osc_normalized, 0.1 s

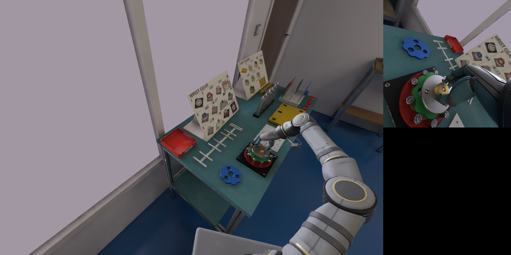R 567 -70 891, 1 -2 -100, 17 98 -1, 25, tips 16 20 104, 18 59 106, 4 57 105. Base. Camera 21 175 1482, 72 15 -68, 20 -98 0

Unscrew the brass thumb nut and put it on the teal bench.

[0.000, 0.000, 0.000, 0.000, 0.000, 0.000, 0.76, 0.000, 0.000, 0.000, 0.000, 0.000, 0.000, 0.000, 0.000, 0.000, 0.000, 0.000, 0.000]
